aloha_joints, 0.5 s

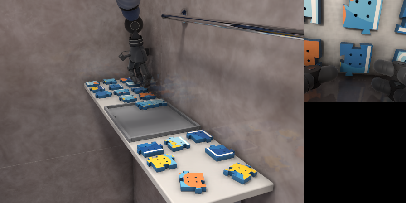R joints 101 6 -109 83 -68 5 75, 844 143 36, 14 7 -99, -6 100 6, 52, tips 0 -38 162, 15 36 163, -15 37 164. Torso joints 580. Base. Camera 392 -1073 403, 36 87 -33, 92 -38 0
[1.762, 0.110, -1.902, 1.451, -1.186, 0.095, 1.300, 0.34, 0.000, -0.038, 0.162, 0.015, 0.036, 0.163, -0.015, 0.037, 0.164, 0.580, 0.000, 0.000, 0.000]

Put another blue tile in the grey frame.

[1.748, 0.110, -1.906, 1.450, -1.178, 0.082, 1.300, 0.35, 0.000, -0.038, 0.162, 0.015, 0.036, 0.163, -0.015, 0.037, 0.164, 0.580, 0.000, 0.000, 0.000]
